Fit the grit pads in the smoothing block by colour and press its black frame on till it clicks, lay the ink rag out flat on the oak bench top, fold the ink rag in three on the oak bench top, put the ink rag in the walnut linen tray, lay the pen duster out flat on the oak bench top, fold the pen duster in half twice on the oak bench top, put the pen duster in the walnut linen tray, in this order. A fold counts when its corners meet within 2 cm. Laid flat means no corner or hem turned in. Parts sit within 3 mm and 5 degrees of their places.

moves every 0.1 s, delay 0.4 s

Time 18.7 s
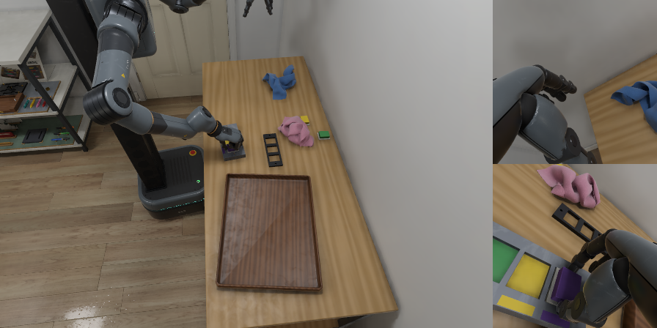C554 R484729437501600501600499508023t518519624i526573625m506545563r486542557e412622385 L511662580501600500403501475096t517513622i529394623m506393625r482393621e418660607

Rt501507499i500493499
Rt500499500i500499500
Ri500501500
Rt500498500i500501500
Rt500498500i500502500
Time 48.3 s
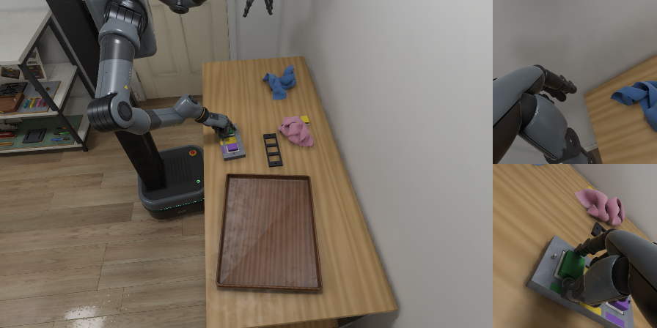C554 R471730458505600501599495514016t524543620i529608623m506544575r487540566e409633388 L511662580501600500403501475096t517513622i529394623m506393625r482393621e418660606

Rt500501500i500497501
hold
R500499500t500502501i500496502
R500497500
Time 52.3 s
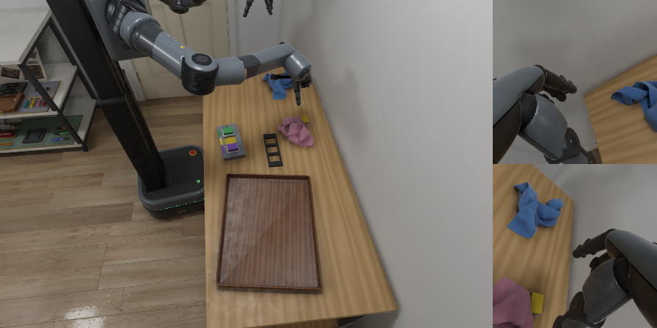C554 R556691479522598499521496598071t517487622i529605624m506544575r487540566e469620413 L511662580501600500403501475096t517513622i529394623m506393625r482393621e418660606

R510498502500495498500
R507498502500497499500
R505498502500498500500
hold
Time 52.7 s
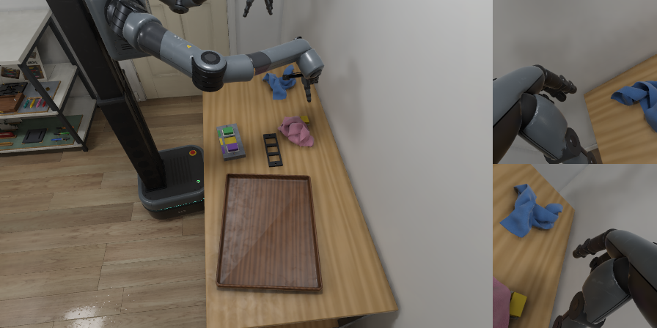C554 R563689482525597503509495599071t517487622i529605624m506544575r487540566e474624421 L511662580501600500403501475096t517513622i529394623m506393625r482393621e418660606

hold
hold
hold
hold
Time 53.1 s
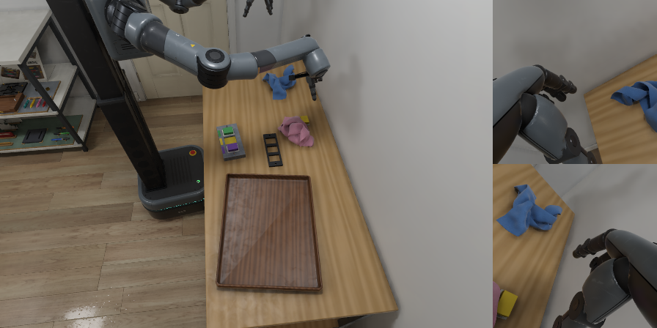C554 R567688483526597505503494600071t517487622i529605624m506544575r487540566e476625425 L511662580501600500403501475096t517513622i529394623m506393625r482393621e418660606

R500501500e500499499 L500501500e501502500
R500505500e500503499 L500505500e501506500
R500511500e500511499 L500511500e500512500
R500518500e500518500 L500518500e499518500
R500524500e500522501 L500525500e498522500
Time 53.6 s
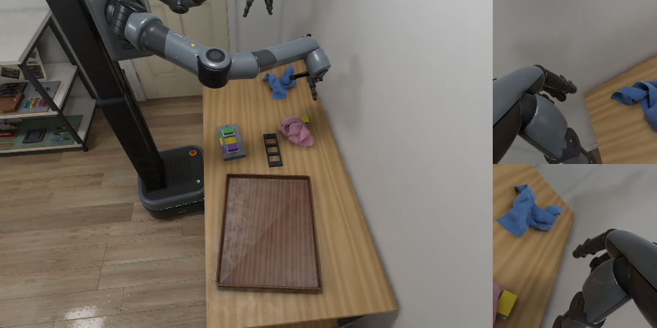C554 R567688483526597505503494600071t517487622i529605624m506544575r487540566e476625425 L511662580501600500403501475096t517513622i529394623m506393625r482393621e418660606

R500526500e500523501 L500526500e497523500
R500523500e500522500 L500523500e499521500
R500520500e500521500 L499520500e500520500
R500519500e500520500 L499519500e500520500
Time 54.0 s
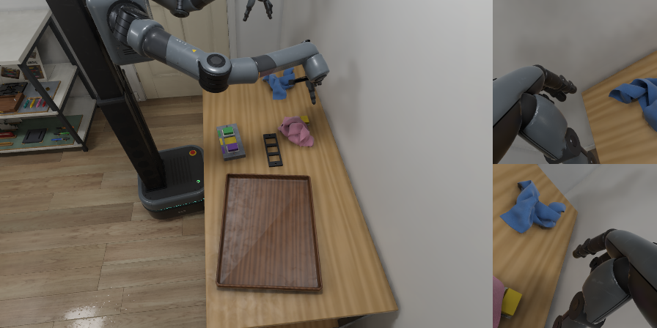C554 R567694482526597505503494600071t517487622i529605624m506544575r487540566e476629425 L511668580501600500403501475096t517513622i529394623m506393625r482393621e418665606

R500519500e500520499 L499519500e500520500
R500519500e500520499 L500520500e500520500
R500520500e500520499 L500520500e501520500
R500521500e500521500 L500521500e500521500
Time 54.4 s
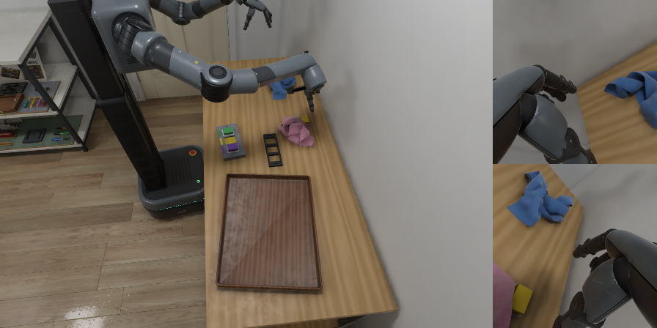C554 R567704483526597505503494600071t517487622i529605624m506544575r487540566e476638426 L511678580501600500403501475096t517513622i529394623m506393625r482393621e417674606

R500519500e500520499 L500519500e501520500
R500514500e500518498 L500514500e503519500
R500507500 L500506500
L500501500
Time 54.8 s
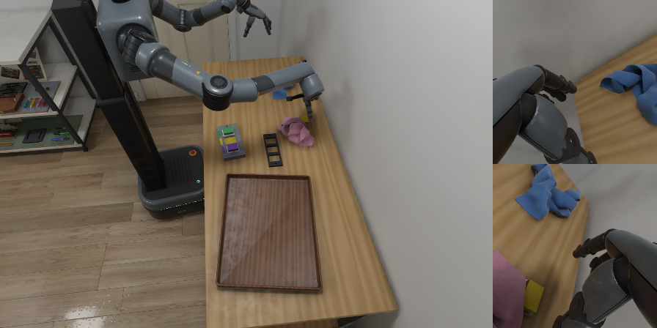C554 R567713483526597505503494600071t517487622i529605624m506544575r487540566e476647426 L511687580501600500403501475096t517513622i529394623m506393625r482393621e417683606

hold
R499500500
hold
Rt500501500i500495501
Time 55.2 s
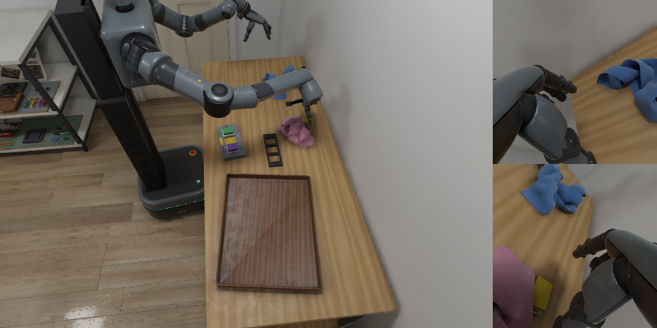C554 R567718483526597505503494600071t517487622i529605624m506544575r487540566e476654425 L511691580501600500403501475096t517513622i529394623m506393625r482393621e418690606

R500502500t500507502i499489501
R500504500t500511502i499485501
R500507500t500514501i499488500
R501509500t500513500i499488500
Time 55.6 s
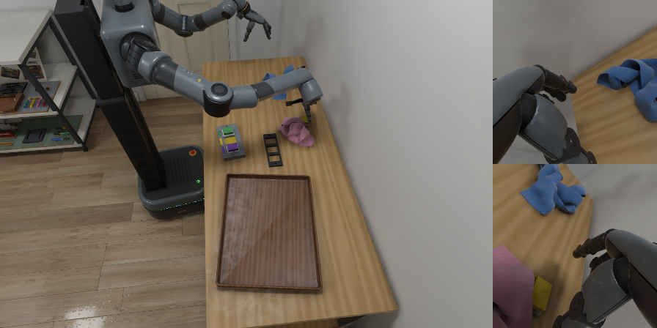C554 R567718483526597505503494600070t517487622i529605624m506544575r487540566e476654425 L511692580501600500403501475096t517513622i529394623m506393625r482393621e418690606

R501511500t499510500i499495500
R501512500i499495500
R500512500t500505500i500497500
R500511500t500503500
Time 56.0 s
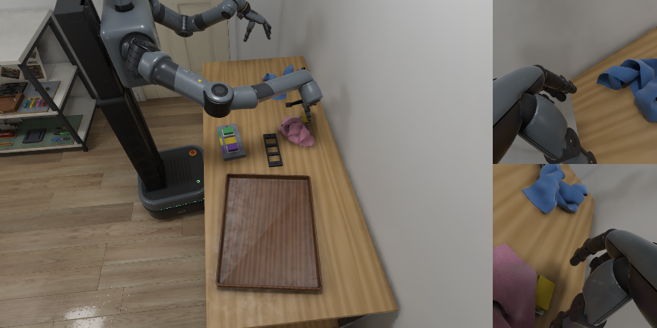C554 R567720483526597505503494600049t517501624i527588625m506544575r487540566e477655426 L511692580501600500403501475096t517513622i529394623m506393625r482393621e418690606

R501508500
R501506501t500502500i500499500
hold
R500501500t500499500i500498500
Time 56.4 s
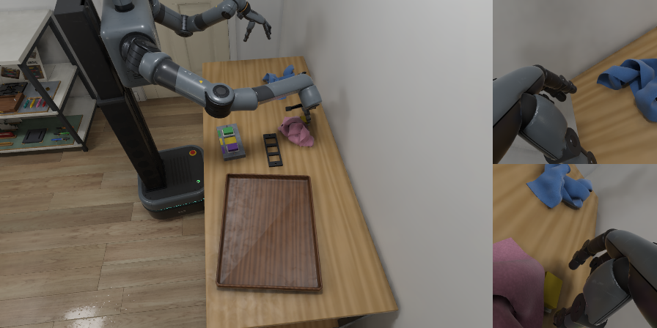C554 R568725483526597505503494600037t517509624i527582625m506544575r487540566e477657428 L511692580501600500403501475096t517513622i529394623m506393625r482393621e418690606

Rt500505499i499492499m500500499r500500499
Rt500501500i500501500m500501500r500500501
Ri500502500m500500501
R500501500m500500501r500500501
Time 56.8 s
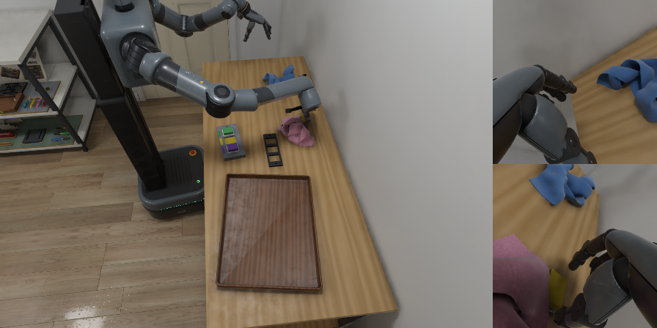C554 R568727483526597505503494600035t517511624i527581625m506544575r487540566e477659429 L511692580501600500403501475096t517513622i529394623m506393625r482393621e418690606

R499503500i500501500
R499506500
R499508500
R499508500
